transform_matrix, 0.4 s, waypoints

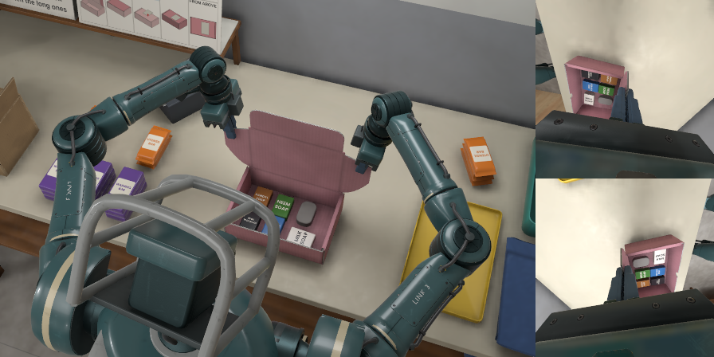R 568 -154 197, -1 18 -98, -100 0 1, 2. L 575 156 195, -1 -18 -98, 100 -2 -1, 2. Base. Camera -224 -235 1305, 52 20 -83, 32 -95 -3
right matrix: -0.007 -1.000 -0.013 0.568 -0.984 0.004 0.176 -0.154 -0.176 0.014 -0.984 0.197; gripper: 0.002
left matrix: 0.015 1.000 -0.013 0.575 0.984 -0.017 -0.177 0.156 -0.177 -0.010 -0.984 0.195; gripper: 0.002
base: 0.000 0.000 0.000

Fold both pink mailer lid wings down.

right matrix: -0.147 -0.989 0.031 0.559 -0.973 0.150 0.173 -0.154 -0.176 -0.005 -0.984 0.194; gripper: 0.000
left matrix: -0.121 0.992 0.032 0.564 0.976 0.125 -0.177 0.154 -0.180 0.009 -0.984 0.191; gripper: 0.000
